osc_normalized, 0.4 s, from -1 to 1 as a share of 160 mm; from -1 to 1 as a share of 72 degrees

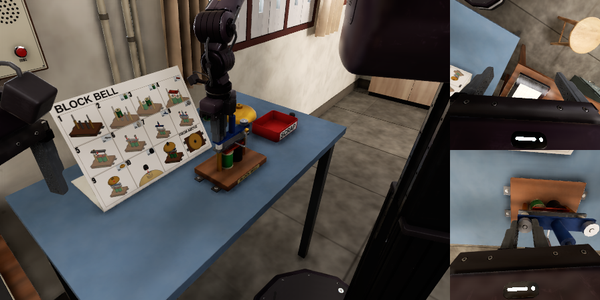R 402 -89 968, 0 0 -100, -26 -96 0, 23. L 451 441 1158, 0 0 -100, 0 100 0, 110. Base. Camera 180 572 1382, 25 -79 -56, -96 -29 0

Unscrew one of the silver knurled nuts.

[0.003, 0.001, -0.002, -0.001, -0.001, 0.686, 0.76, 0.000, -0.002, 0.001, 0.000, 0.000, 0.000, -1.00, 0.000, 0.000, 0.000]
